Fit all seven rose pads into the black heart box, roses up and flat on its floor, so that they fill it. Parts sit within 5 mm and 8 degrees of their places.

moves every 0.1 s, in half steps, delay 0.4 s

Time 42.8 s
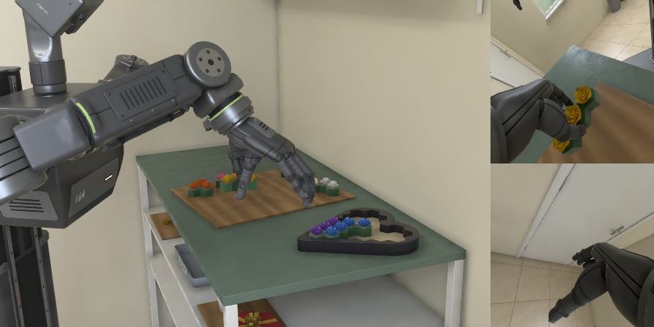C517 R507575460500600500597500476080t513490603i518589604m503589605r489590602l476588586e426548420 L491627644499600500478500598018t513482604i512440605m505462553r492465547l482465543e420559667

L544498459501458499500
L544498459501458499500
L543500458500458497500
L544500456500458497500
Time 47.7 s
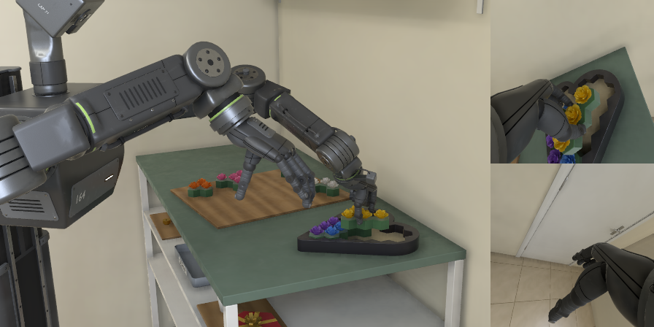C517 R507575459500600500597500476080t513490603i518589604m503589605r489590602l476588586e425548420 L563632580500600502436501423018t513482604i512440605m505462552r491464547l481465542e497562613

L497512503
L499510501
L497512500
L497510500
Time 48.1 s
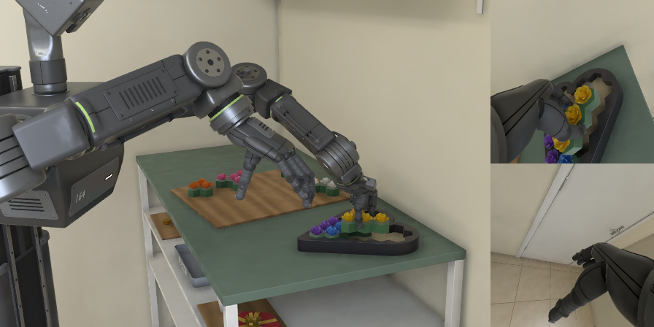C517 R507575459500600500597500476080t513490603i518589604m503589605r489590602l476588586e425548420 L563634580500600505435504424018t513482604i512440605m505462552r491464547l481465542e498561610

hold
hold
hold
hold
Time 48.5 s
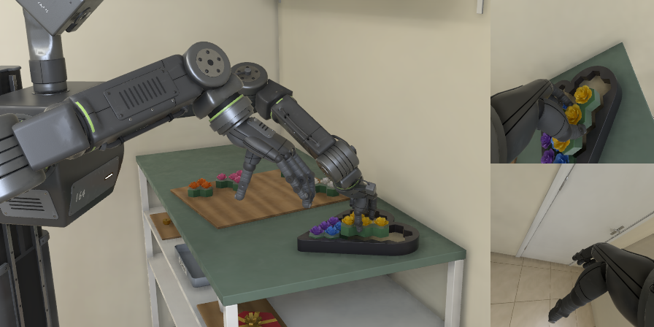C517 R507575459500600500597500476080t513490603i518589604m503589605r489590602l476588586e425548420 L563637580500600505435504424018t513482604i512440605m505462552r491464547l481465542e498561609

L497500500
L497502500499500501500
L497506500
L497506500t500482495
L497508500
L497508500
L497508500
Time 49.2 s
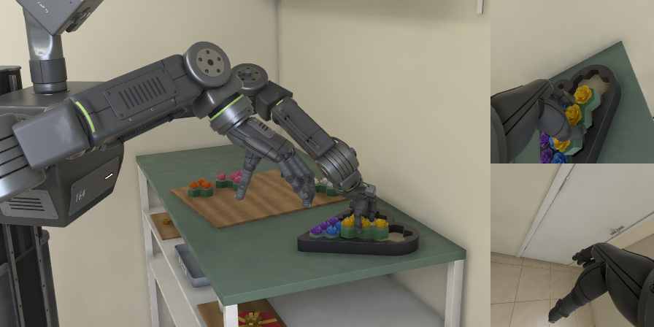C517 R507575459500600500597500476080t513490603i518589604m503589605r489590602l476588586e425548420 L563638580500600505435503424018t513482604i512440605m505462552r491464547l481465542e498561609

L499506501e501502493
L499506501
L499504501
L497504500
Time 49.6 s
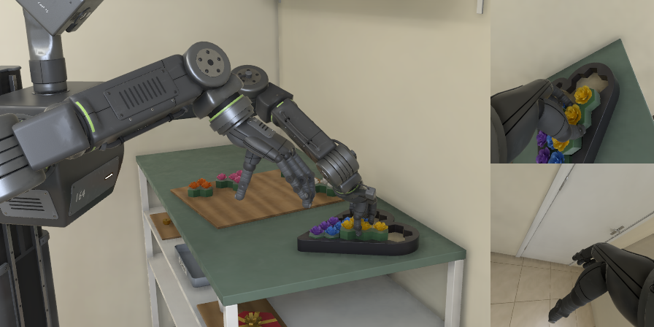C517 R507575459500600500597500476080t513490603i518589604m503589605r489590602l476588586e425548420 L562639580500600504435503424017t512482604i512440605m505462552r491464547l481465542e498562608

hold
hold
hold
Lt501487497i502514497
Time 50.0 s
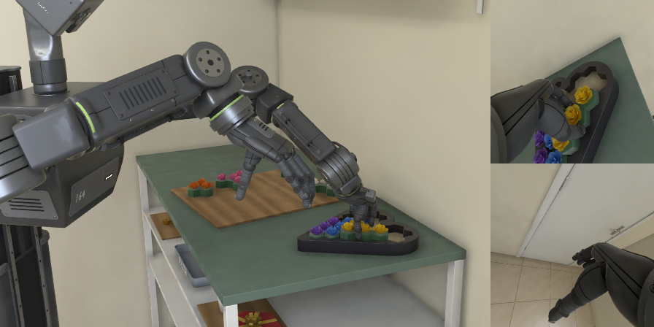C517 R507575459500600500597500476080t513490603i518589604m503589605r489590602l476588586e425548420 L563640580500600504435503424017t512482604i512440605m505462552r491464547l481465542e498562608

Lt501495499i501505499
Lt500501500i500499500
Lt500501500i500499500
Lt500502500i500498500
Lt500502500i500498500
Lt500506500i500495500m500500502r500501501l500500501
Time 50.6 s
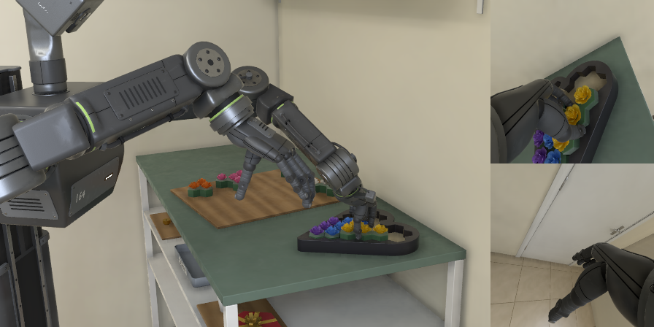C517 R507575459500600500597500476080t513490603i518589604m503589605r489590602l476588586e425548420 L562641580500600504435503424019t512483604i512439605m505462552r491464547l481465542e498563608

Li500495500m500501505l501502502
Lm500502506r500500504l500501503
Lt501501500m500501506r500501504l501502505
Lm500500505r500501506l500501503
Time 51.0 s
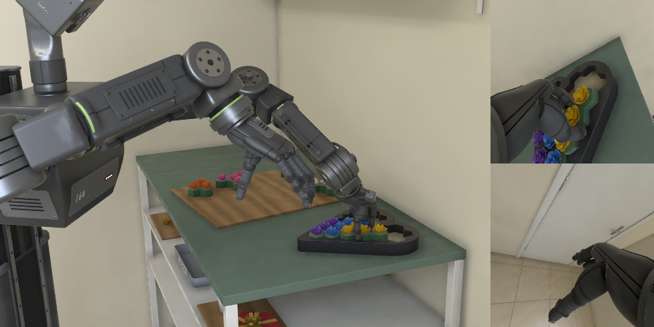C517 R507575459500600500597500476080t513490603i518589604m503589605r489590602l476588586e425548420 L562641580500600504435503424022t512485604i512437605m505462552r491464547l481465542e498563608

hold
Lm500499502r500500504l500500501
Lr500500502
Lm500500501l501500501
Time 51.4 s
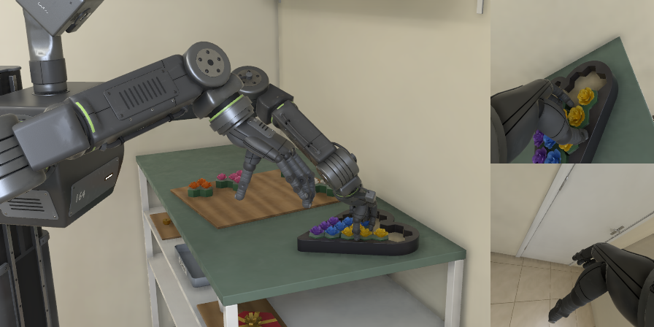C517 R507575459500600500597500476080t513490603i518589604m503589605r489590602l476588586e425548420 L562641580500600504435503424028t512489604i512432605m505464559r491465551l482466546e498563608

Ll501500501
L499496501t500503500i500497500l500500501
L499486501t500508500i500492500l500500501
L497474503t500514500i500487500l500500501
L492458509500502500500t500517499i500484499
L484448521500506500500t500514499i500487499
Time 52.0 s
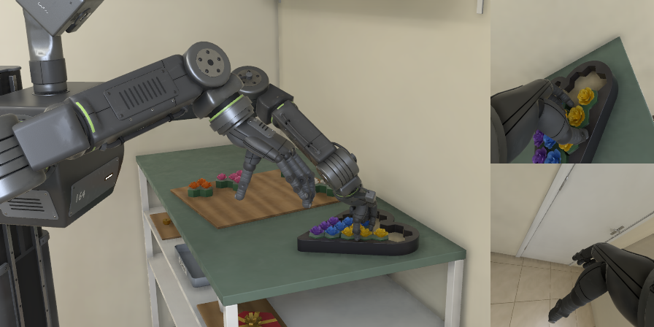C517 R507575459500600500597500476080t513490603i518589604m503589605r489590602l476588586e425548420 L562641580500600504435503424028t513489604i512432605m505464562r491466555l482467548e498563608

L469446544499510501500t500508499e478458561
L453452565500514503500
L443460583502516504500
L439470587502518504500
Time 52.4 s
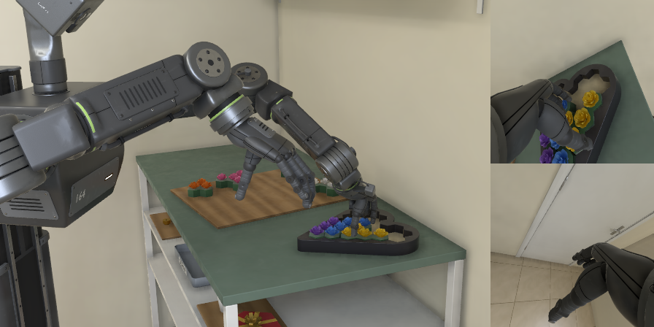C517 R507575459500600500597500476080t513490603i518589604m503589605r489590602l476588586e425548420 L562636580500600504434503425051t512504604i512417605m505464562r491466555l482467549e498561609

L437478589502520504500
L437486589502520504500
L436492590503520503500e427502595
L436498590503520503500
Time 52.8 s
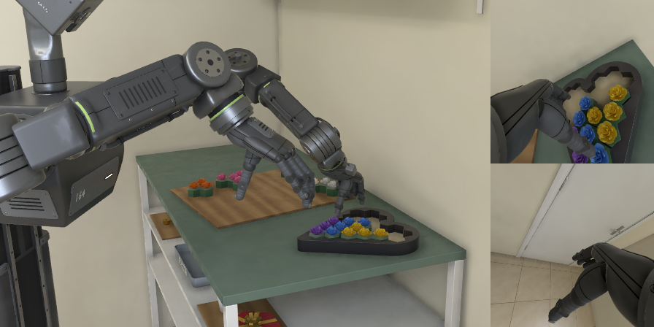C517 R507575459500600500597500476080t513490603i518589604m503589605r489590602l476588586e425548420 L555628591499600505428503431058t512509604i512413605m505464562r491466555l482467549e492554622

L435500589502520504500e409536593
L435502589502520504500
L436502590502520504500e391572588
L436500590503520503500
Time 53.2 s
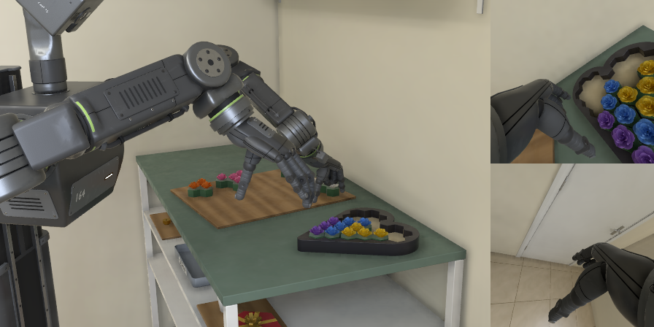C517 R507575459500600500597500476080t513490603i518589604m503589605r489590602l476588586e425548420 L544626606499600506420502440058t512509604i512413605m505464562r491466555l482467549e481553640

L435500592504520501500
L433500593504520501500
L435500592503518503500e378548536
Re503504500 L436498590503518503500
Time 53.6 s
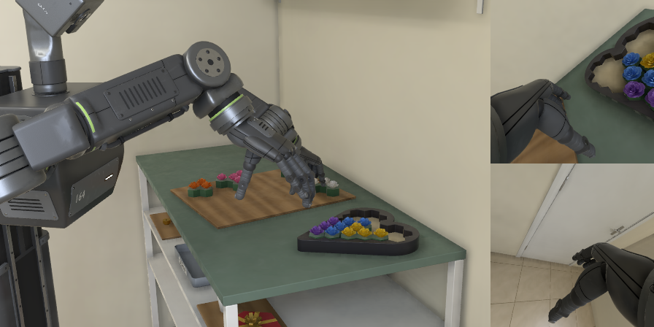C517 R507575460500600500597500476080t513490603i518589604m503589605r489590602l476588586e425548420 L532626623497600507413501451058t512509604i512413605m505464562r491466555l482467549e458564659

L436498588503520503500e383536514
L436498588504520501500
L436498588504520501500
L435498589504520501500
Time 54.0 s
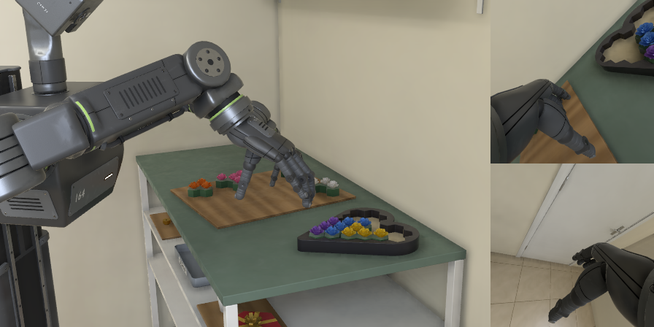C517 R507575460500600500597500476080t513490603i518589604m503589605r489590602l476588586e425548420 L522626637497600509408501461058t512509604i512413605m505464562r491466555l482467549e442571666

L435500589503520503500
L436500590504520501500e414510485
L437502589504520501500
L436504588504518501500
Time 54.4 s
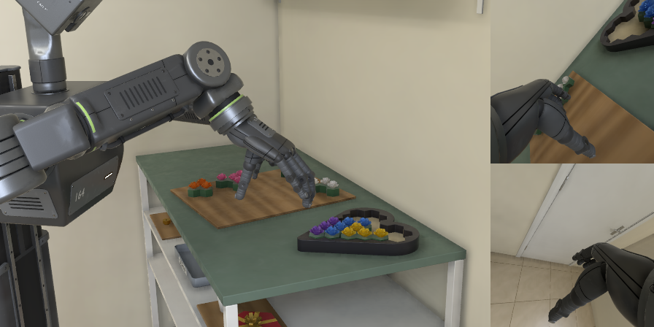C517 R507575460500600500597500476080t513490603i518589604m503589605r489590602l476588586e426548420 L512626652498599511404501472058t512509604i512413605m505464562r491466555l482467549e421577667

L435508589504518501500e438500483
L435512589504520501500
L437516589504520501500
L440520586504520501500e467504486
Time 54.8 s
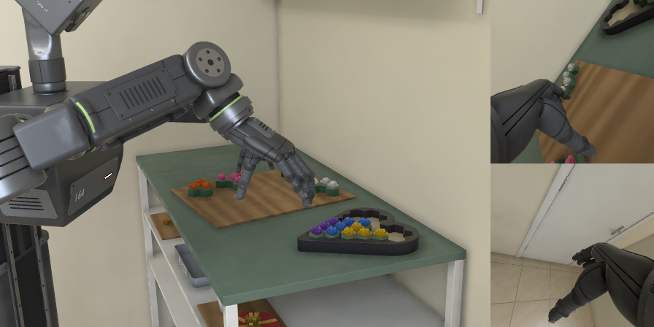C517 R507575460500600500597500476080t513490603i518589604m503589605r489590602l476588586e426548420 L500627670498599513401500485058t512509604i512413605m505464562r491466555l482467549e403579664

L444520579503518500500
L452520567503516500500
L461516553501512501500
L471512539501508501500
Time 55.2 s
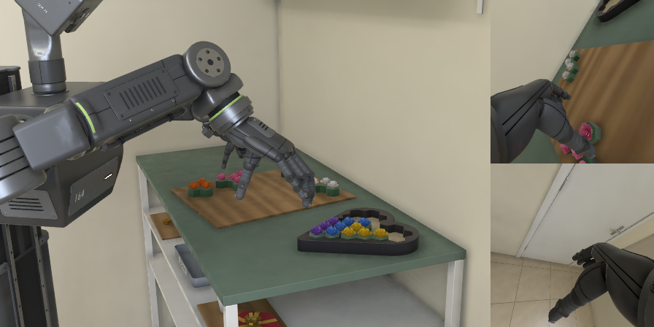C517 R507575460500600500597500476080t513490603i518589604m503589605r489590602l476588586e426548420 L490629683499599515400500495058t512509604i512413605m505464562r491466555l482467549e396579662

L483506522
hold
L496498502
hold
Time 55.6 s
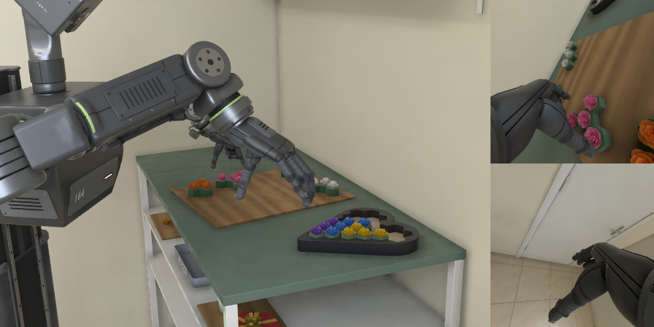C517 R507575460500600500597500476080t513490603i518589604m503589605r489590602l476588586e426548420 L483632694501599516400500504058t512509604i512413605m505464562r491466555l482467549e392580660

hold
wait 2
L497498497
hold
hold
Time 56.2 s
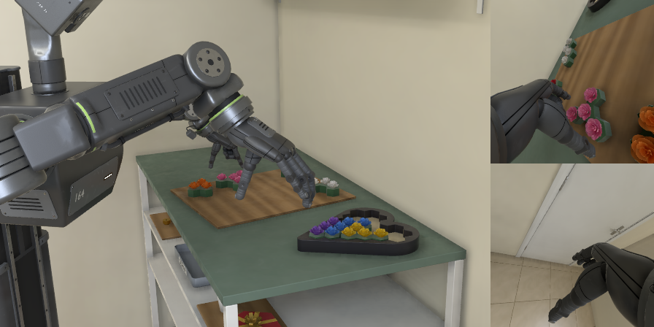C517 R507575460500600500597500476080t513490603i518589604m503589605r489590602l476588586e426548420 L481633696500599516400500505058t512509604i512413605m505464562r491466555l482467549e392581660

L499498499
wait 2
L499500499
L499504499
L499508499501500499500
L497510500
L496512499
L496512499
L497514497
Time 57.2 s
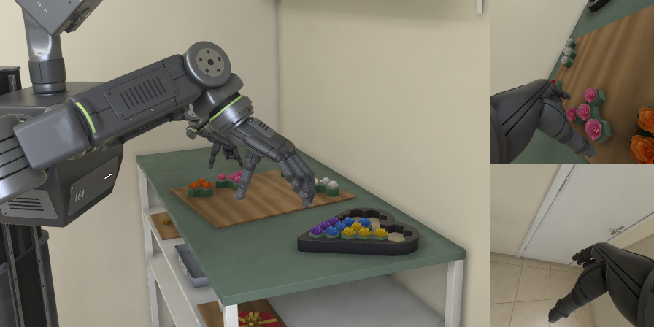C517 R507575460500600500597500476080t513490603i518589604m503589605r489590602l476588586e426548420 L481633696500599517400500505058t512509604i512413605m505464562r491466555l482467549e392581660

L499512499
L499512499503500500500
L499512499
L499512499
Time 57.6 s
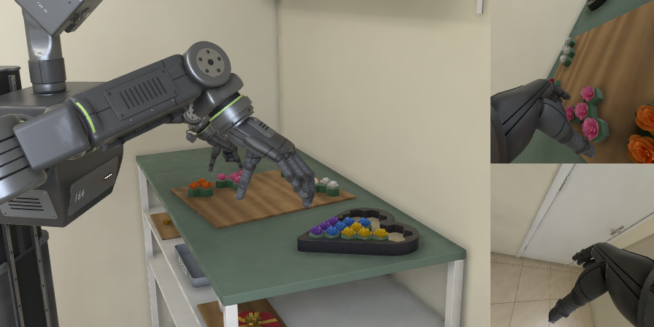C517 R507575460500600500597500476080t513490603i518589604m503589605r489590602l476588586e426548420 L481635696501599517400500505058t512509604i512413605m505464562r491466555l482467549e392581660

L497512500500500500500
L497512500
L497514500
L499514499
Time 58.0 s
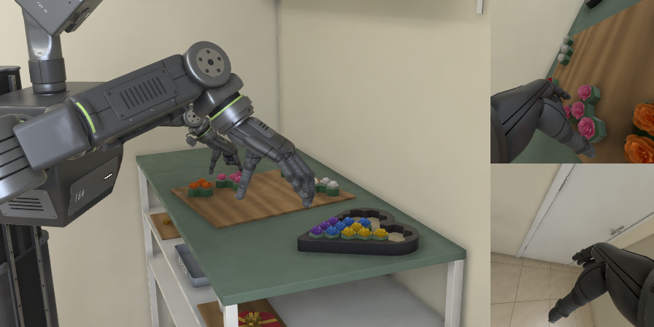C517 R507575460500600500597500476080t513490603i518589604m503589605r489590602l476588586e426548420 L481638696501598518400500505058t512509604i512413605m505464562r491466555l482467549e392582660

L499512499
L499512499e501512499
L499512499
L497510500
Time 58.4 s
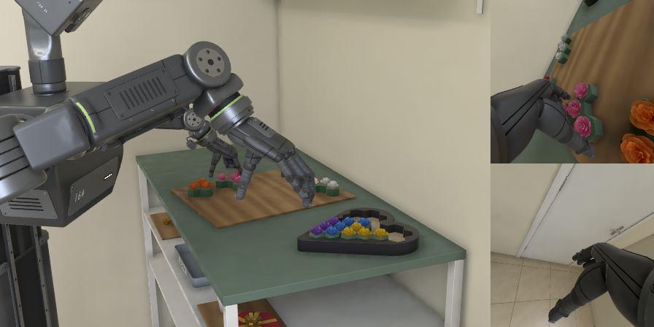C517 R507575460500600500597500476080t513490603i518589604m503589605r489590602l476588586e426548420 L481640696501598518400500505058t512509604i512413605m505464562r491466555l482467549e392583660

L497506500
hold
hold
hold
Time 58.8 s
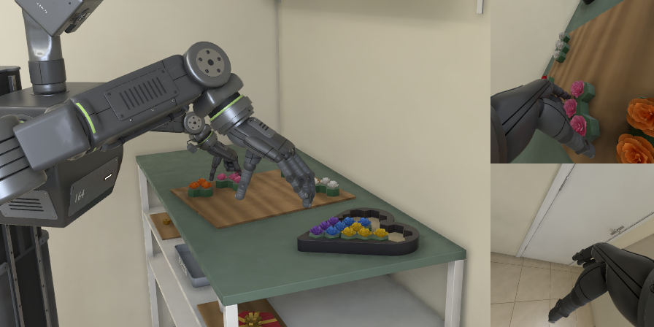C517 R507575460500600500597500476080t513490603i518589604m503589605r489590602l476588586e426548420 L481643696501598518400500505058t512509604i512413605m505464562r491466555l482467549e393584660

Lt500492501i500505501
Li500505501
Li500505500
Lt500498501i500499500
Lt500490502i500504501m500500499r500500499
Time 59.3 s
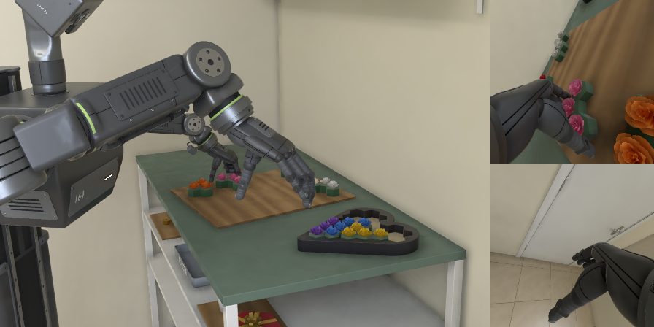C517 R507575460500600500597500476080t513490603i518589604m503589605r489590602l476588586e426548420 L481644696501598518400500505058t512509604i512413605m505464562r491466555l482467549e393585660

Lt501482502i501511502m500500497r500500497l501500498
L499498499t501480501i501516502
Lm500500497
Lm500500497r500500498l501500498
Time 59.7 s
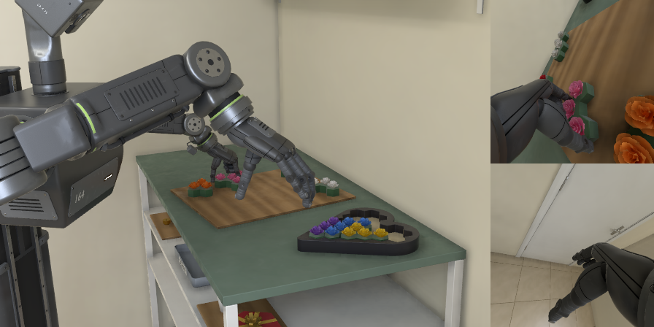C517 R507575460500600500597500476080t513490603i518589604m503589605r489590602l476588586e426548420 L481644696501598518400500505050t512504604i512419606m505464562r491466555l482467549e393585660

Lr500500498
Lm500500497r500500498l500500498
hold
L499494499m500500497r500500498l500500498
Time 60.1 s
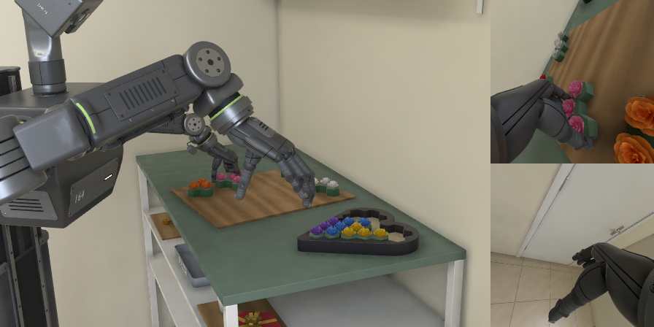C517 R507575460500600500597500476080t513490603i518589604m503589605r489590602l476588586e426548420 L481644696501598518400500505046t513501605i513421607m505463558r491466552l482467547e393585660

L497482497
L497466497
L497450497i500514501m500499498r500499498l500499499
L506438490500504500500
L524434473500510500500
L542438452500516500500
